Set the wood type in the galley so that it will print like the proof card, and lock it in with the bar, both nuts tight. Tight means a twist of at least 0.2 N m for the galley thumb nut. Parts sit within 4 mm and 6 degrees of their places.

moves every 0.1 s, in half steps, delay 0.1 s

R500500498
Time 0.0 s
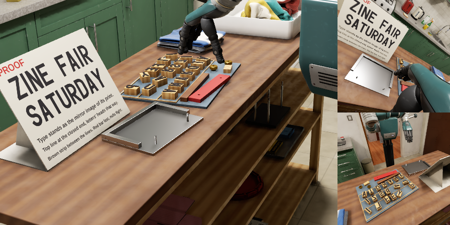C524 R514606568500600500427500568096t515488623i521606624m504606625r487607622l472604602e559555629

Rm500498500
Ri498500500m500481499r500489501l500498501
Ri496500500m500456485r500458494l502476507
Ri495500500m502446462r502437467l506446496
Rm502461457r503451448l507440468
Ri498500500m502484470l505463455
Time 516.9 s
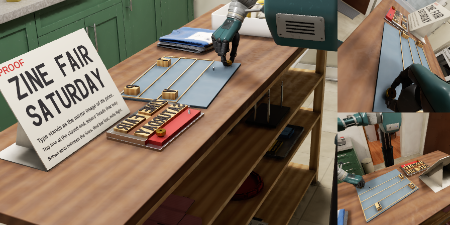C524 R542658702500600499432500427009t515530624i516565625m506544565r490541557l479540552e611565683

R500486498
R500482498m500501498r499501499l500501499
R500480498
R498476498
R499470496t502516495r500502499l500501499
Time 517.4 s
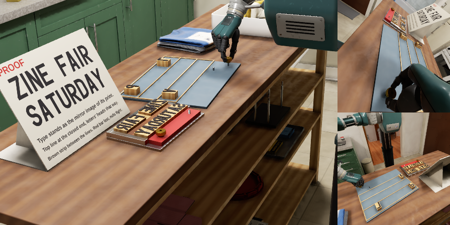C524 R542654702500600500432500427010t515530624i516565625m506545562r490542556l478541551e613564683

R498468491
R495470485500498500500
R486474472500494500500
R474478460500490500500
R465480443500488500500
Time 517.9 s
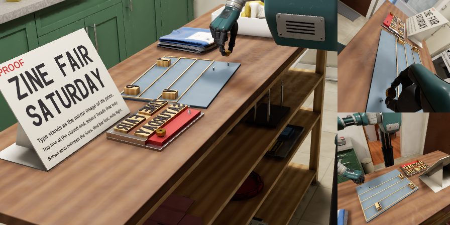C524 R539648698500600500435500424010t516530624i516565625m506545562r490543556l478542550e615563682

R458480429500484500500
R456484419500482500500
R454492410500480500500
R455500406500480500500
R457502407500480500500
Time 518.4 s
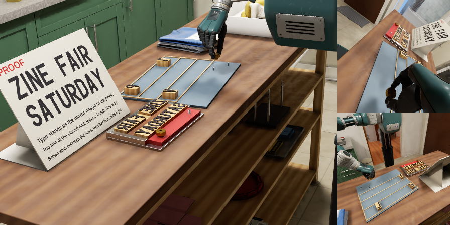C524 R528645678500600500447500415010t516530624i516565625m506545562r490543556l478542550e609563684

R459500407500480500500e457498509
R461498406500480500500
R461496406500480502500
R461498406500480502500e441500506
R465498404500480500500
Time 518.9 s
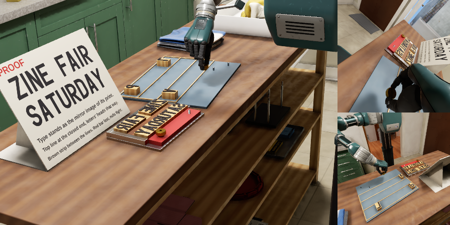C524 R517645655500600500463500407010t516530624i516565625m506545562r490543556l478542550e596563685

R469498405500480500500
R474500402500480500500e437504499
R477500399500480502500
R480498395500480502500e428500493
R482498396498480500500
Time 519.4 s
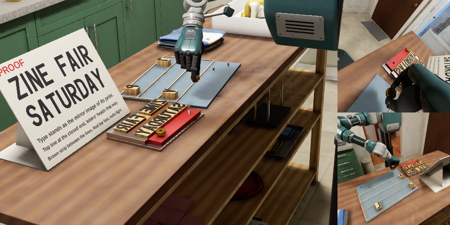C524 R511645630500600500480500402010t516530624i516565625m506545562r490543556l478542550e579563685

R483498398500480500500e421500485
R486502403500482500500
R488508413500484502500
R489512426500486502500e437508478
R492512441500488500500
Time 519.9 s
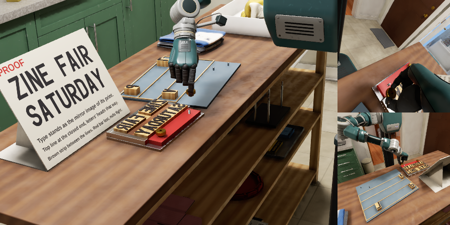C524 R507647608500600500495500400010t516530624i516565625m506545562r490543556l478542550e560564680

R495512456500492500500
R498514471
R501516486
R501514494
R500510498
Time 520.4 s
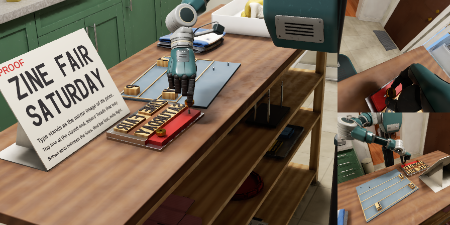C524 R506651602500600500499500400010t516530624i516565625m506545562r490543556l478542550e554566677

R498506498500498500500
hold
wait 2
R501500496
R501502494
R501504494
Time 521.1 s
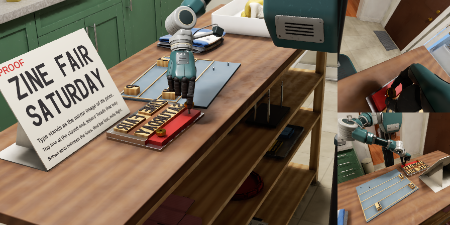C524 R506651602500600500499500400010t516530624i516565625m506545562r490543556l478542550e554567677

R501506494
R499506496
R499506496
R501506496
R501508496
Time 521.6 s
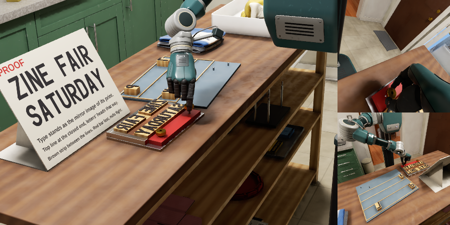C524 R506653601500600500499500400010t516530624i516565625m506545562r490543556l478542550e553568677

R501510496
R499506494
R501504494
R501502494
hold
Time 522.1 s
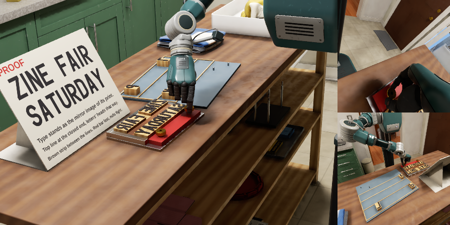C524 R506655601500600500499500400010t516529624i516564625m506545562r490543556l478542550e553569676

hold
hold
R501502496500516500500e505490503
R501502496500532500500
R501502496502540500500
R501502496502540500500
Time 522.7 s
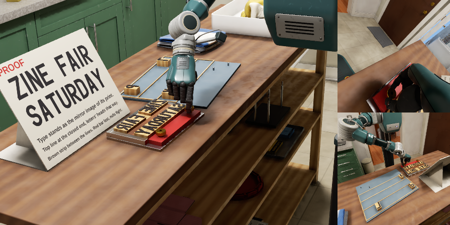C524 R506655601500600500483500402010t516529624i516564625m506545562r490543556l478542550e554565677

R500502498500540500500e513486507
R503502497500540500500e519498508
R503502497500540500500e530516513
R503502497500540500500e536534512
R503502497500540500500
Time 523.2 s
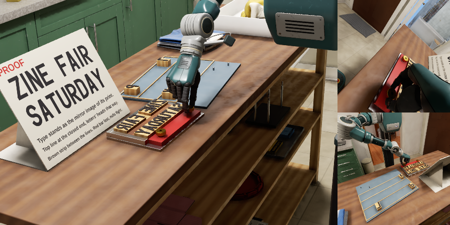C524 R506655601501600500451500413010t515529624i516564625m506545562r490543556l478542550e559566679

R503500497500540500500
R503502497500540500500
R501502496500542500500
R501502496500542500500
R501502496502542500500
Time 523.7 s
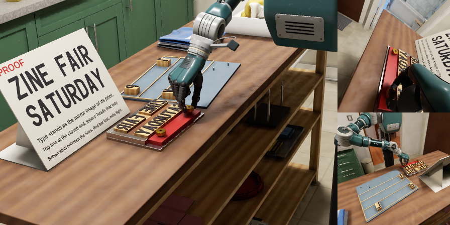C524 R506655601501600500424500435010t514529624i516564625m506545562r490543556l478542550e568578680

R502502498502540502500t505518495i502486496
R502502498500538502500
R502502498500526500500
hold
R501502496
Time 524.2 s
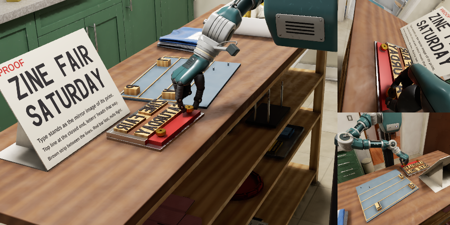C524 R506655601500600500411500455010t516530624i516565625m506545562r490543556l478542550e572586679

hold
hold
R501500496500502500500t501509498i500492498
R499498494t500501500i500499500
R501498494500496500500t500499500i500501500
R501498494500488500500t501499500i501502500
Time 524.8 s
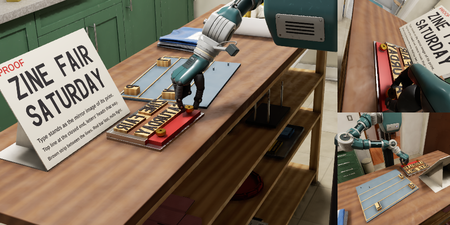C524 R506654601500600500411500455013t515528625i516565625m506545562r490543556l478542550e571586679

R500500498500476500500t501499500i501503500
R500500498500466500500t501498500i500503500
R500500500500460500500i500501500e480450508
R500498498500458500500t500497499m500499502r500499501l500499501
R498498498500458500500t499498500i499501500m500499506r500499502l501497503
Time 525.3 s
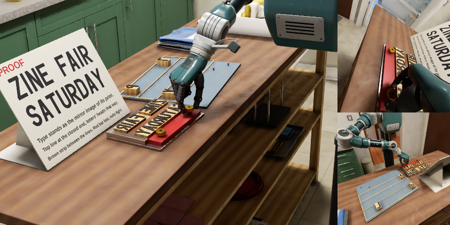C524 R506655601500600500427500432016t516525624i516568625m506545563r490543556l478542551e567577680

R501500496500458500500r500498506l500499504
R500500498500458500500m500500506r500499504l500500505
R500500498500458500500m500500506r500497504l500499505
R498500500500458500500m500500505r500499505e471472492
R500500498500458500500m500500502l501499503
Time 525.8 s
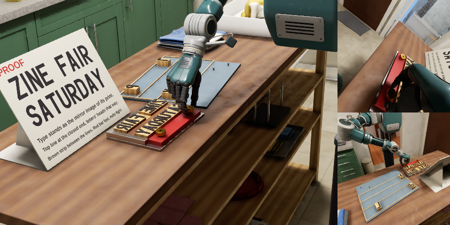C524 R506655601500600500456500410018t515524625i515570625m506544573r490539563l478539558e558565679

R505500497500458500500m500500502r500501503
R505498495500458500500
R503500497500458500500
R501500496500462500500t500502500i500498500
R500500498500472500500t500506499i500496499m500500499
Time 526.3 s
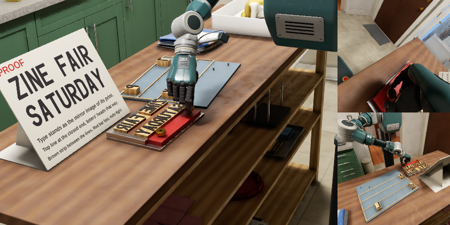C524 R506655601500600500490500401017t515524625i515569625m507543574r490540566l479539559e555569677

R501498496500484500500t500503500i500499500m499500500
R501498496500492500500t500505500i500496500
Rt500499500i500497501
Ri500496500
R503500497500502498500i500495500
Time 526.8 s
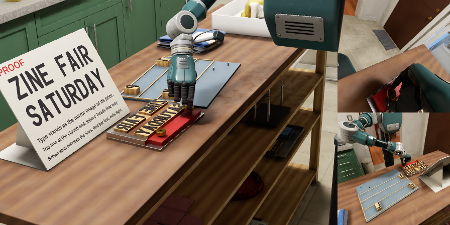C524 R506654601500600499498499400013t515526625i515565626m506543574r490540566l479539559e554570677

R503500497500506498500t500505499i500496499
R500502498500510500500t500513497i501489497m501500498r500500498l500500498
R500502500500522500500t502520495i503483494m501500497r500500497
R500500498502534500500t502521494i503481493m500500497r500500497l501500497
R500500498502540500500i503480493m500500497r500500497
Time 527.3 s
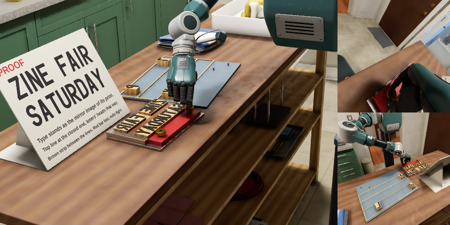C524 R506655601501600500483500401010t514529624i516563625m506543571r490540563l479539557e556569678

R500500498502542500500m500500497r500500497l501501497e507474506
R500500498500542500500t503520494m500500497r500500497
R500500498500542500500i503481493m500500497r500500497l500500498
R501500496500542500500m500500497r500501497l500500498
R501500496500542500500
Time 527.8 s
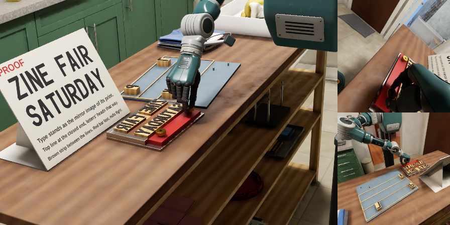C524 R506655601501600500450500414010t515529624i516563625m506544567r490540559l479540553e559566679

R500500498500544500500i503481493m500500497r500501498l500501498
R500500498500544500500
R500500498502544500500
R500500498502542500500t504520494m500501499r499501499l500501499
R500502498500540500500
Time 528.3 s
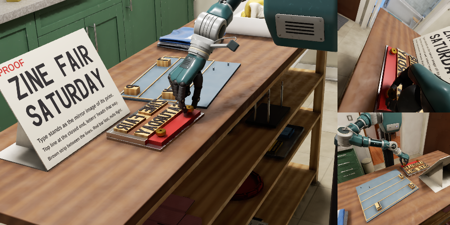C524 R506655601501600500422500438010t515529624i516563625m507544564r490542557l479541551e568579680

R500502498500536502500
R502502498500528502500
R502500498502520500500
hold
R501500496
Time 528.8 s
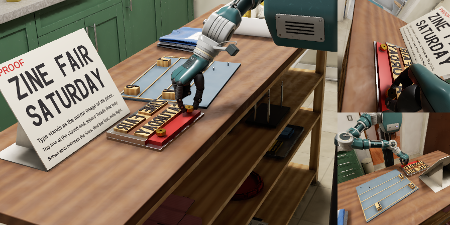C524 R506655601500600500410500456010t516529624i516563625m507545563r490542556l478542551e571586679

R501500496500500500500
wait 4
R501502496
hold
hold
Rt501515495i502485495r500501500
R501500496t501505499i501495499
R501500496500496500500t500499500i500501500r500499500
R503498497500488500500i500501500r500499500
R503500497500476500500t501499500i500502500
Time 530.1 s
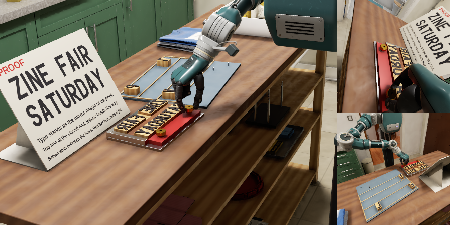C524 R506655601500600500412500453013t515527624i515565626m507545563r490542556l478542551e571585679

R501500496500464500500t500498500i500502500e486458509
R500500498500458500500t500496500i500504500m500500502r500500501l500499501
R500498498500458500500m500499506r500498503l501497503
R500500498500458500500m500498507r500499506l500498505
R501500496500458500500m500499507
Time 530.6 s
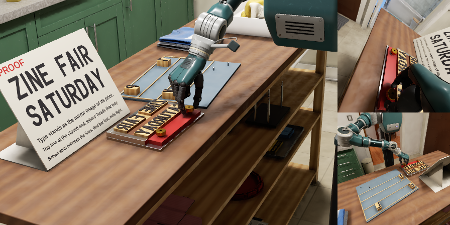C524 R506655601500600500432500426018t515524624i515570626m507543569r490540560l479539554e565574680

R499498496500458500500m500500502r500500503l500500502
R499498496500458500500m500500502r500500502l501500502e455448488
R498498498500458500500m500500502r500500502e473474492
R503500497500458500500r500500502l500500502
R503500497500458500500r500500502l500500502
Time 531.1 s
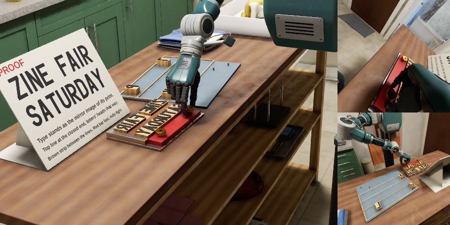C524 R506655601500600500463500407018t515523624i515570626m507543573r490540564l479539558e557565678

R503500495500458500500m500501501r500500502
R501500496500460500500
R501498494500462500500t500503500i500498500l500500501
R501498496500472500500t500506499i500494499l501500500
R503498497500482500500t500502500i500497500
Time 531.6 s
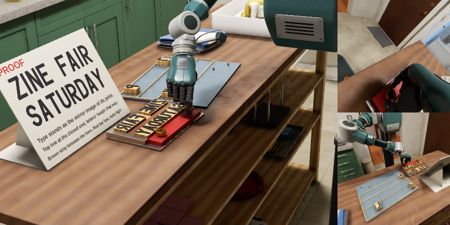C524 R506655601500600500494500400016t515525624i515568625m507544574r490540566l479539559e554570677

R502498498500492500500t499500500i500495500
Rt500499500i500496500
R500502500i500495500
R500502500500502500500i500495500
R500502500500506500500t500505499i500496499
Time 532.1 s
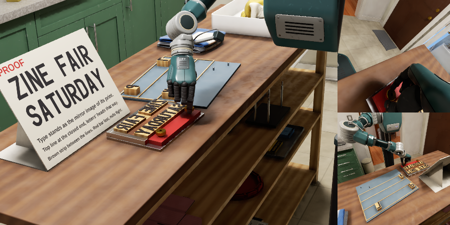C524 R506654601500600499498499400014t515524624i515563626m507544574r490540566l479539559e554570677

R500502500502510500500t501512497i502489496m500500498r500500498l500500499e502492502
R500502500502522500500t501519495i503483493m500500497r500500497l500500497
R500502498500534500500t502519495i504481493m500500497r500500497
R502500498500542500500i503481493m500500497r500500497l500500497
R502500498500542500500m500500497r500500497
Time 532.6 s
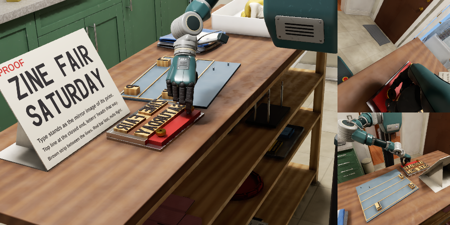C524 R506655601500600499476500403010t514528624i517562625m507544571r490540562l479539556e556567678

R502500498500542500500m500500497r500500497l501501498e517490508
R500500498500542500500t504518495m500500497r500500497l501501498e525508509
R502500498500542500500
R503500497502542500500m500500497r500501497l500500498
R501500496502542500500
